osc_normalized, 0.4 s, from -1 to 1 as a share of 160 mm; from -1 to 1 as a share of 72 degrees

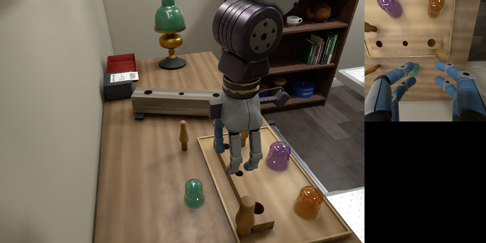R 722 123 193, 0 -1 -100, 0 100 -1, 42, tips 18 -30 147, 18 29 147, -18 29 147, -18 -29 147. Base. Camera 887 486 566, -14 -80 -59, -98 20 -5

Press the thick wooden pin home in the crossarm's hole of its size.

[0.017, 0.283, -0.184, 0.000, 0.000, 0.000, 0.32, 0.000, 0.000, 0.000, 0.000, 0.000, 0.000, 0.000, 0.000, 0.000, 0.000, 0.000, 0.000, 0.000, 0.000, 0.000]
